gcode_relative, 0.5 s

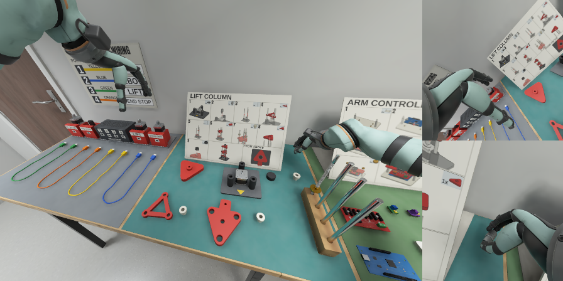R 696 -209 72, 12 40 -91, 96 -27 0, 25, tips 13 20 104, 20 56 105, 5 59 105. L 484 284 343, 0 0 -100, -100 0 0, 81, tips 13 10 103, 18 -89 104, 3 -90 105. Base. Camera 192 21 464, 77 20 -60, 22 -97 -5

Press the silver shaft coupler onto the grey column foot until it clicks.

T1 G91 G1 X-14.4 Y24.4 Z105.3 A0.0 B-0.1 C-4.1 S9.6
T1 M100 (middle) 0.0 -2.2 0.1
